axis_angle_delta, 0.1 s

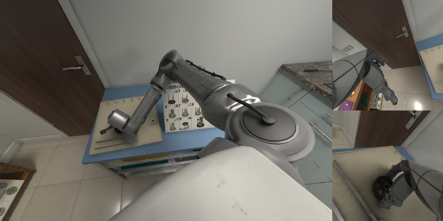R 591 -17 21, 0 1 -100, 100 -2 0, 74, tips 11 4 134, 26 93 135, 7 94 135, -11 44 70. L 583 315 464, 0 0 -100, -100 0 0, 104, tips 9 10 133, 25 -112 135, 7 -113 135, -11 -113 131. Base. Head -35 50. Camera 119 -42 641, 52 -37 -77, -57 -82 0

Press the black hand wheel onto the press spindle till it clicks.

right position: 0.0 0.0 0.0; gripper: 5.8; thumb: 0.1 1.9 0.0; index: -0.1 -1.0 0.0; middle: -0.1 -0.9 -0.1; ring: 0.0 0.0 -0.3
left position: 0.0 0.0 0.0
head: 0.1 0.0
